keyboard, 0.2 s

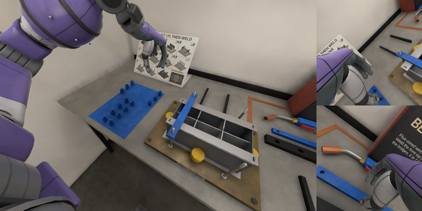R 628 380 199, 0 100 0, 53 0 85, 34, tips 15 22 124, 23 71 125, 6 72 125, -10 40 66. L -11 183 380, 0 100 0, -75 0 -66, 43, tips 15 -17 124, 23 -76 125, 7 -76 125, -10 -40 66. Base. Camera 435, 0 71 70, 100 0 0

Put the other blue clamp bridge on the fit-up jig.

R> f17 x1 L> x1
